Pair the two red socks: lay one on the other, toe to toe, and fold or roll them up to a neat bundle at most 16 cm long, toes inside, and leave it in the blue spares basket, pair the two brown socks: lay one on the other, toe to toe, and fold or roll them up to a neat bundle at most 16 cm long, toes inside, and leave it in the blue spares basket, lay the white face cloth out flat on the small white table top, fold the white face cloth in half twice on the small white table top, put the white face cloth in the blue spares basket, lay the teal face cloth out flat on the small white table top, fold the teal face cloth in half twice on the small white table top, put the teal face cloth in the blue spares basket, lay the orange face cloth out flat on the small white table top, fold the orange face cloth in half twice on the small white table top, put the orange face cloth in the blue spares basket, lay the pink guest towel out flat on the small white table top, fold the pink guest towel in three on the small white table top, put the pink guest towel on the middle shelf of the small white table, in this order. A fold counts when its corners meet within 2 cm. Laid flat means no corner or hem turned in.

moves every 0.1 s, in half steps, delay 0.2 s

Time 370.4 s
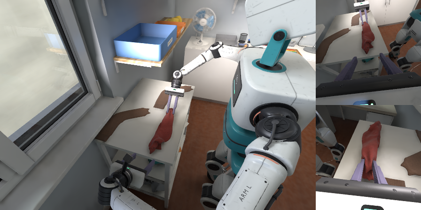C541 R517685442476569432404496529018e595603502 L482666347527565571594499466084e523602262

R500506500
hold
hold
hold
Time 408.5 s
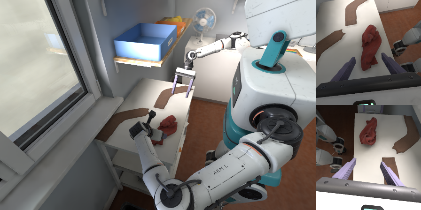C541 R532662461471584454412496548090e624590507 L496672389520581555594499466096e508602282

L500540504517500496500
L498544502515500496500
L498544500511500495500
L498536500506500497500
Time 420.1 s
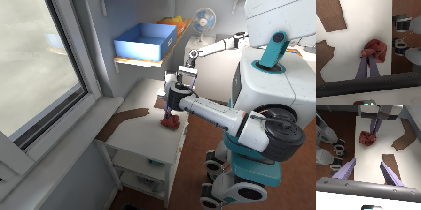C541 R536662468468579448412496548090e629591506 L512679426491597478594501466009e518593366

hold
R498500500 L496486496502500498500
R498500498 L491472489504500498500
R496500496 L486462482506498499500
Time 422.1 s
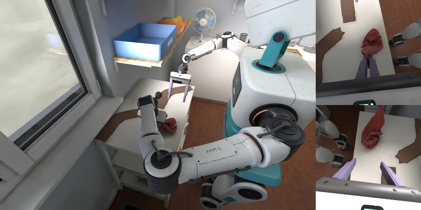C541 R526663449480589458407496536090e608590506 L497665394513593535594500466009e502592298

R489506475504496498500 L484538462513500495500
R490508477504496498500 L488540463511500495500
R492506479504498498500 L490542465510500497500
R490506483504498498500 L491544469508500497500
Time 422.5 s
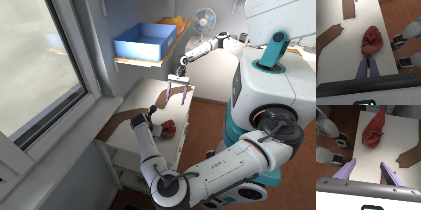C541 R523664443483591461406496533090e600590505 L494672386516588545594500466009e506599286

R490506485 L491544471506500497500
R491506489502498500500 L494538479504500498500e509512489
R495504493 L496528485
L497514494
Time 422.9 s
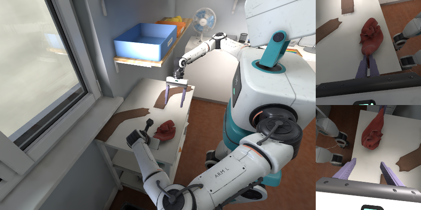C541 R521665439484592463405496531090e595590504 L492682379519585550594499466009e510604280

L500506498500500500500
hold
hold
hold
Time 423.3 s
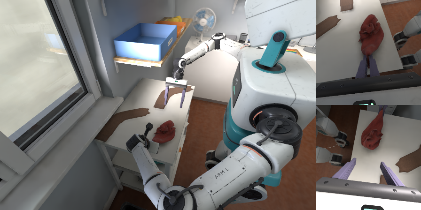C541 R520666439484592464405496531090e593590503 L491685378519584551594500466009e510605280

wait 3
R493498487500510500495
R485494474502520498487
R478492465502526498500
R472492461502532500483
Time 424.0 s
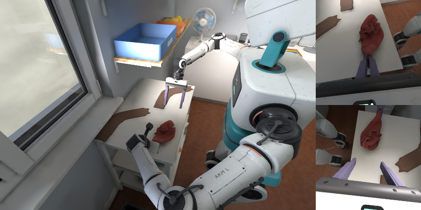C541 R519665437483592465407496536090e593590503 L491684378519584550594500466009e510605280

R472492459502534500500
R474492459502534498494e458486481
R472494461502536498500e454484477
R472496459502536498495e451488473
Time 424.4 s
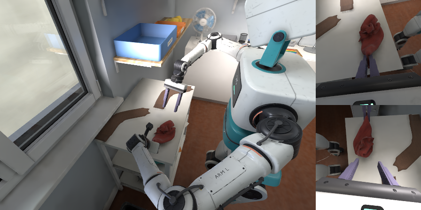C541 R513664428476593471418496557064e586588500 L491684378519584550594500466009e510605280

R472498461502536498500
R472498463500536498496
R474500465500534500500
R475504467502534498497
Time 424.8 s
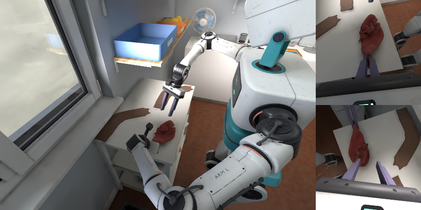C541 R507663420471594480436496577055e575586494 L491684378519584550594500466009e510605280

R477504467500536498500
R477504469500536498500
R479506472500534498500
R479508472500534498495
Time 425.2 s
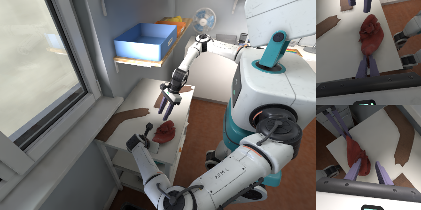C541 R500664412468594490461496592052e562586484 L491684378519584550594500466009e510605280

R481512472500534498500
R483514474502534498500e463506450
R482526476502528498500e469508454
R482538478500520500500
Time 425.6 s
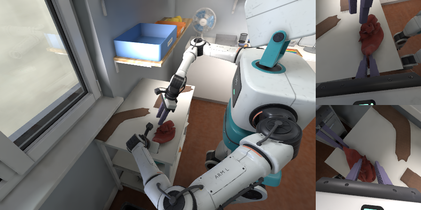C541 R496666407468595498483497599047e556588477 L491684378519584550594500466009e510605280

R490552485500510500500
R497558492500504500503
R500548496
R500534500
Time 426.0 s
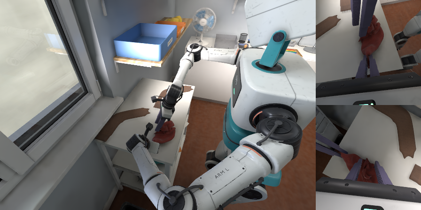C541 R493675403469595503496496600047e550592468 L491684378519584550594500466009e510605280

R502518502
R500504500500498502496
hold
R500500500500500500500
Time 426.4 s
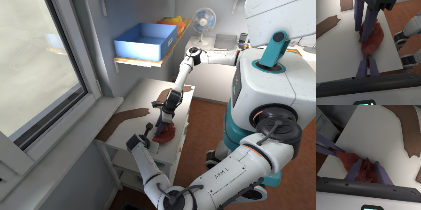C541 R493682403469595503496496600050e550597467 L491684378519584550594500466009e510605280

R500500500500500500506
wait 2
R500500500500500500460
R500500500500500500460
R500500500500500500460
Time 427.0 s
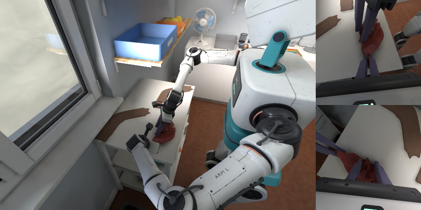C541 R493682403469595503496496600046e550597467 L491684378519584550594500466009e510605280

R500500500500500500462
hold
hold
hold
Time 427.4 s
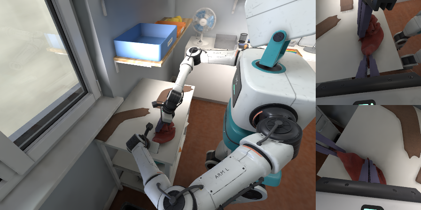C541 R493682403469595503496496600003e550597467 L491684378519584550594500466009e510605280

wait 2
R502486502500504500500
R504472504500506500500
R505458509500508500500
R507450513500514498500
R510448519500518498500
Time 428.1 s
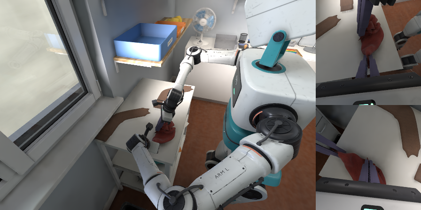C541 R494677404468595503499496600003e550594468 L491684378519584550594500466009e510605280

R513450526500522500500
R513454532500526500500e508468517
R516460536500528498500
R520462538502530498500
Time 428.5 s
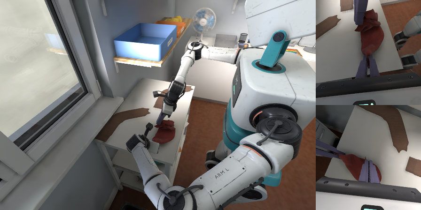C541 R496667408469595507511497599003e552590471 L491684378519584551594500466009e510605280

R524466539502530500500
R526474543500532500500
R527482547500532500500
R527492549500530498500
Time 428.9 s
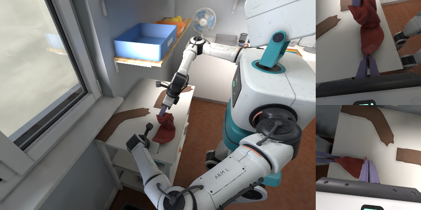C541 R500659416472595514533496594003e554585475 L491684378519584551594500466009e510605280

R529502549500528498500
R527510551502526500500
R525516551502524500500
R525518553500524498500
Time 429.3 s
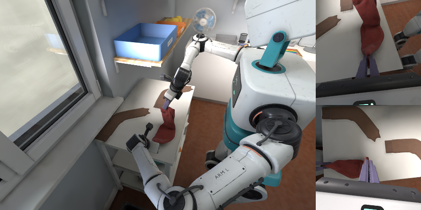C541 R508657428476595520556497583003e560584482 L491684378519584551594500466009e511605280

R525520551500522498500e527506529
R523522549500522500500e526506523
R519526548502522500500e522508520
R517530544502522500500e522516518
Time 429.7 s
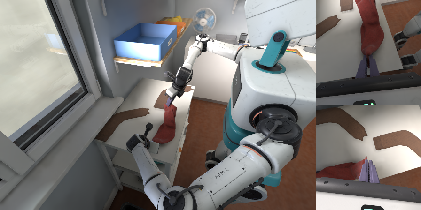C541 R513660438480595523568496574003e565586487 L491684378519584550594499466009e511605280

R514534542500520500500e519518514 L498498500
R512542537500518500500e515516512
R511546531500516500500e513520509
R506538521500512500500
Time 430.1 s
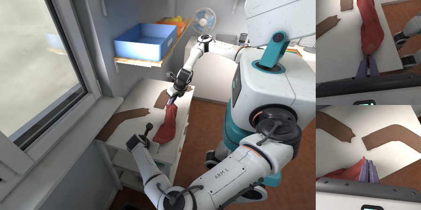C541 R517667448484595527579496562003e570589491 L491684378519584550594500466009e510605280

R505528513500508500500
R503516506500504500500
R502504502
hold
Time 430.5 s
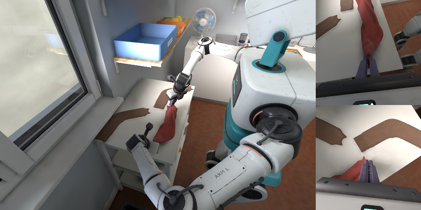C541 R519675453486595528584496554003e572593492 L491684378519584550594500466009e510605280

hold
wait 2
R502500504499498506500 L500500498
R501502506497496514500
R503506506494496521500 L500502498
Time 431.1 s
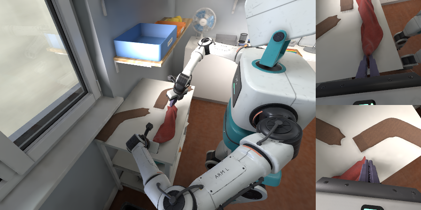C541 R519676454487595528584496553003e572593492 L491684378519584550594500466009e510605280

R503508506491498525500 L498504498
R501512506489500525500 L498506498498500500500
R502516504487500525500 L500508498494500501500
R500524502486502523500 L500514500489500505500
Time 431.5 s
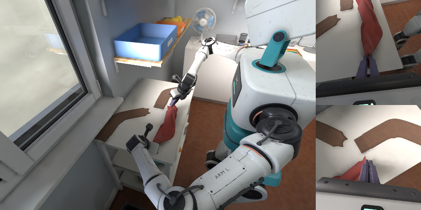C541 R520677455472593524583511555003e580595497 L491685377519584550594500466009e511605279

R498530504484504520500 L500516500487500507500
R498528504486504517500 L500512500487500505500
R500518502489502511500 L500508500490500503500
R500508500493502505500 L498506500
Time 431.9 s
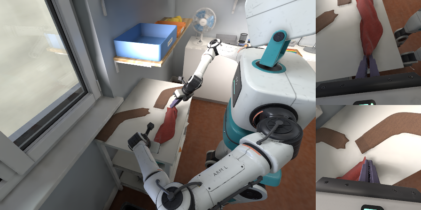C541 R520682456457589515580530552003e591599501 L491688377516588545594500466009e509605282

hold
hold
hold
hold
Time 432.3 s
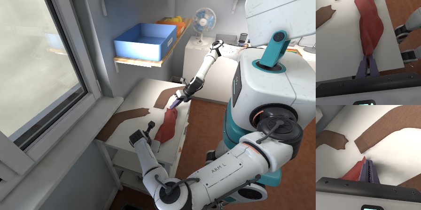C541 R520685456452587511579537549003e595601502 L491689377515590541594500466009e508604284

R500500500500500500514 L500502500500500500540
R500500500500500500511 L500504500500500500540
L500502500500500500540
L500502500500500500540
L502500500500500500540
L500500500500500500521
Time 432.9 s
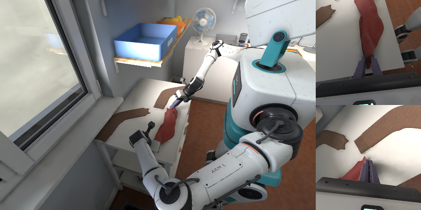C541 R520685456452587511579537549006e595601502 L491689377515590541594500466029e508604284

L500500500
hold
hold
hold
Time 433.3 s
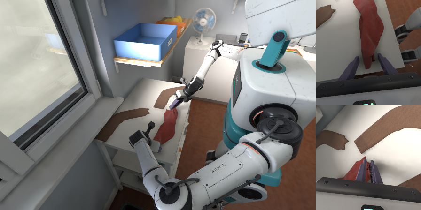C541 R520685457452587511579537549014e595601502 L491689377515590541594500466070e508604284

R512490503500498500503e510488505 L500490500
R523476507500494498508e523476511 L498478500
R527460507501490494500 L498464498
R528452503499484492513 L498458496500500500503
R518458498503476492500 L498466496
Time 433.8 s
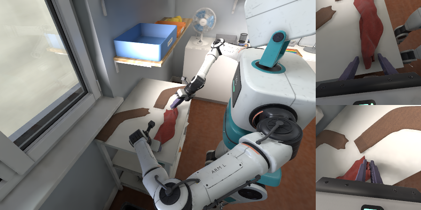C541 R523681457453588510578536551014e600597504 L491686377515590541594500466070e508603283

R509470495505472494500 L500474500500500500496
R503480494507468495503 L504484502
R501484494509468495505 L504488502500500500490
R500486496509468495500 L502490502
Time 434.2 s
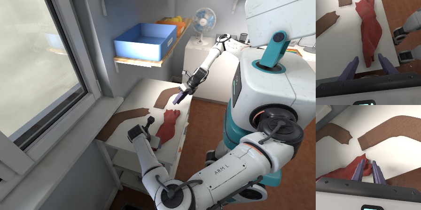C541 R526673457456590504571532563027e605593506 L491680377515590541594500466073e509600281

R500488496508468497500e504482500 L502492500500500500497
R500490496508468499500 L504492500
R500490496510468499505 L504494502500500500497
R500492496510468497500 L502494502
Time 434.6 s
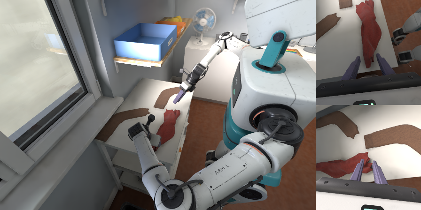C541 R526670455459591499551524583032e607588506 L492677377515590541594500466060e509599281

R498492496508468499500 L502492500
R499494494508466499500 L504492500
R499494494508466499500 L504494500500500500496
R499494494508468501500 L502494500
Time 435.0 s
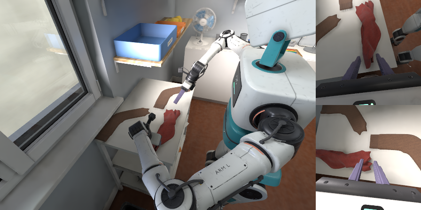C541 R526668454460592495529517594037e608587506 L492675377515590541594500466057e509598281

R499494494508468501503 L502494500
R499496494508468501500e498486500 L504494500
R498496496508468501500 L504494500500500500496
R500496496506466503500 L502494500
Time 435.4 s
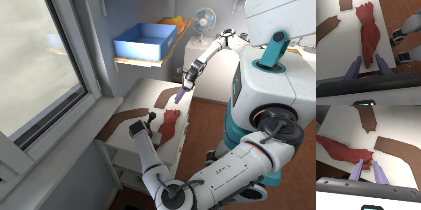C541 R525667453462592492507512599037e608586506 L493674377515590541594500466053e509598280

R503498492506466503500 L500494500
R501496494506468503500 L502492502
R499496492506468503500 L502492502
R499496492504466502500 L502494502
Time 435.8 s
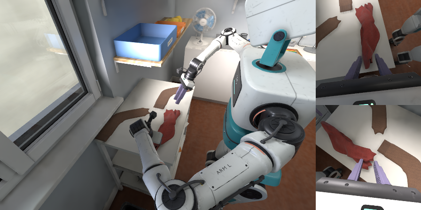C541 R525666451463592487482506598040e609584506 L493673377515590541594500466049e509597280

R499496492504466502500 L502494500500500500497
R499498494504468502500 L502494500
R499498492504466502500 L502494502500500500506
R499498492504466502500 L502494502
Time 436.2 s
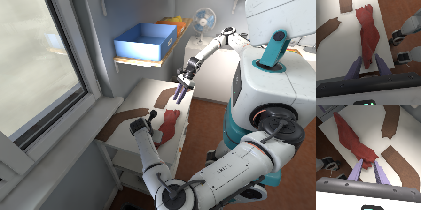C541 R525665449465592482458502591040e608583506 L494671378515590541594500466049e509597280

R501498492504466502500e488494497 L502494502
R501500492504466502500e490490499 L502494500
R499498492504468504500 L502494500
R501498492502474502500 L502496502
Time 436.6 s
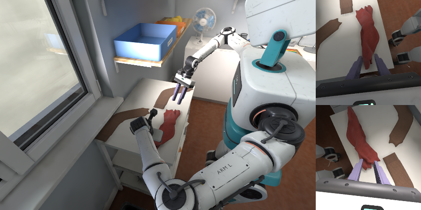C541 R525665447469592476436499577040e607583506 L494670378515590541594500466045e509596280

R503500494500482500500 L504500502
R500500498500490500500
R500500500
hold
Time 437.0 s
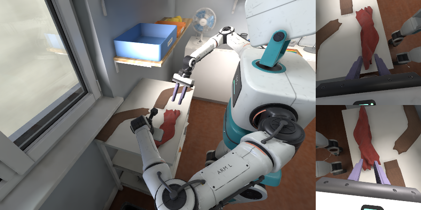C541 R525664445473592471422497562040e605582506 L495669378515590541594500466045e509596280

hold
R485508504500502500503 L493504491492500503500
R469518509500506500497 L484508484483498506500
R457532511500508500500 L476520481475496507500
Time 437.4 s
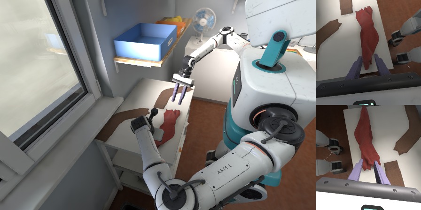C541 R525664445473592471421496561040e605582506 L495670378514590540594500466045e509596280

R452548513500508500500 L474536477471496509500e480486540
R459566512500508502500 L478554480471496511500
R467574507502508502500e455522487 L482564482473498511500
R480566500 L489562489479500508500
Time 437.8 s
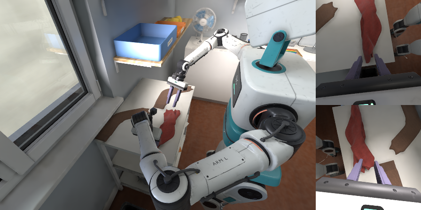C541 R516673448472592472425497566038e597585504 L490676374507597523595500469045e505594286

R490548497 L491550493489500505500
R498524500500502500500 L496528496496500502500
R500506500 L500508500
hold
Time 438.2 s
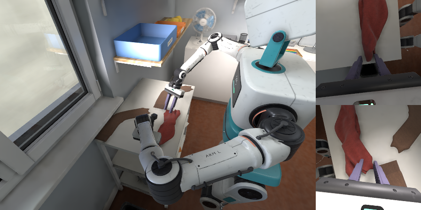C541 R512686448471592474427496568037e589589502 L487688371503599510595500469045e503596294

L500500500
hold
R500500500
R500504500
R500506500
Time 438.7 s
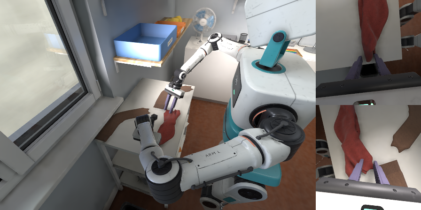C541 R512686448471592474427496568037e589590502 L487688372503599510595500469045e503597294

R500508500
R500506500
R500506500
R500508502500500500490
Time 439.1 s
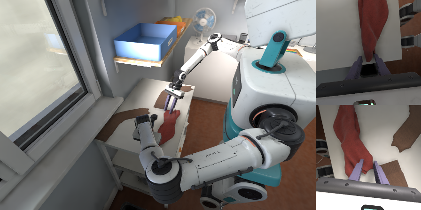C541 R512687448471592474427496568037e589590501 L487688372503599510595501469045e503597294

R502508502500500500490
R502506500500500500490
R502506502500500500490
hold
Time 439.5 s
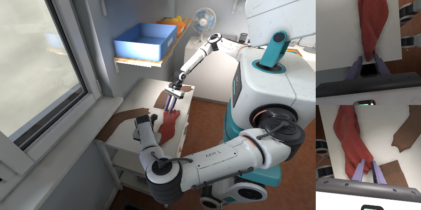C541 R512687448471592473427496568027e589591501 L487688371503599510595501469045e503597294

hold
R500508500502500500500
hold
R502508502
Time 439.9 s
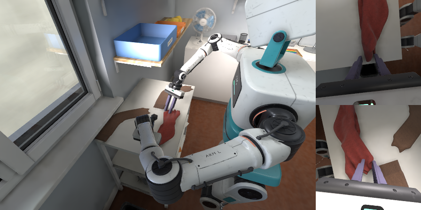C541 R512687448470592473427497568022e589591501 L487688371503599510595501469045e503597294

hold
R502506502502500500491
R502506502502500500491
R502508502500500498495
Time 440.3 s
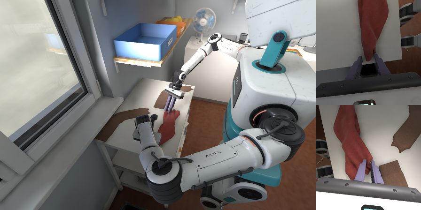C541 R512687448470592473427496568008e589591501 L487688371503599510595501469045e503597294

hold
hold
hold
R502506502
